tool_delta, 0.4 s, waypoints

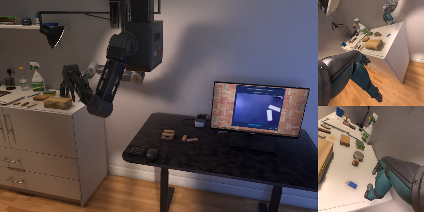R -603 604 2000, -9 100 2, -72 -8 69, 19, tips 17 24 106, 17 73 108, 7 44 74, -10 40 65. L -555 521 1517, 0 100 0, 66 1 -75, 96, tips 15 12 123, 21 -106 124, 4 -106 125, -13 -107 122. Base. Camera 820, 1 35 94, 100 -2 0

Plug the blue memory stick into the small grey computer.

R506498561506496500501t500499500i500498499m500500501r500500501 L500500500 B500500500
